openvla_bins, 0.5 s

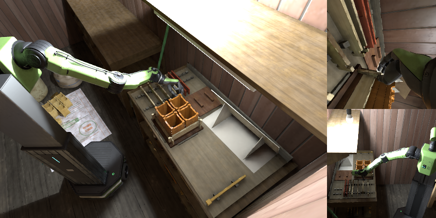R 97 -91 1230, 45 89 10, 85 -46 25, 12, tips 14 34 123, 24 60 125, 6 61 125, -10 38 59. Base. Camera 1054, -8 -60 -80

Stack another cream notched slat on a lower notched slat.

70 142 128 127 159 164 38 129 127 128 128 128 128 128 128 128 128 130 133 128 128 128
